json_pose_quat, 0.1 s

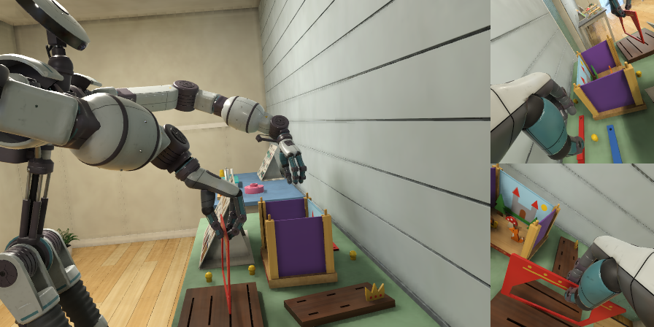R 525 -279 985, 0 1 -100, 100 0 0, 0, tips 21 47 153, 31 65 155, 6 68 154. L 796 296 1004, 4 -13 -99, -30 94 -14, 44, tips 21 -25 153, 29 -90 154, 6 -90 154. Base. Camera 555 -1224 1252, 4 99 -11, 100 -5 -9
{"right": {"position": [0.525, -0.279, 0.985], "rotation": [0.002, -0.708, -0.707, -0.004], "gripper": 0.000, "thumb": [0.021, 0.047, 0.153], "index": [0.031, 0.065, 0.155], "middle": [0.006, 0.068, 0.154]}, "left": {"position": [0.796, 0.296, 1.004], "rotation": [0.008, -0.155, 0.986, -0.068], "gripper": 0.044, "thumb": [0.021, -0.025, 0.153], "index": [0.029, -0.090, 0.154], "middle": [0.006, -0.090, 0.154]}, "base": [0.000, 0.000, 0.000]}

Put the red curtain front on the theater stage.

{"right": {"position": [0.524, -0.278, 1.023], "rotation": [0.002, -0.707, -0.707, -0.003], "thumb": [0.024, 0.061, 0.148], "index": [0.030, 0.055, 0.151], "middle": [0.006, 0.065, 0.152]}, "left": {"position": [0.795, 0.296, 1.004], "index": [0.029, -0.089, 0.154]}}
